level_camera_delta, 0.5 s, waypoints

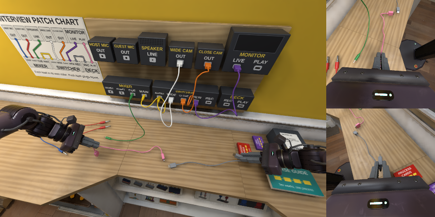R 342 563 283, -66 66 37, 51 2 86, 11. L -298 550 335, 67 74 8, 13 -1 -99, 2. Base. Head -2 44. Camera 656, 0 70 72, 100 0 0

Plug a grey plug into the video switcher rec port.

R484461526477535554489 L500500500500500500498
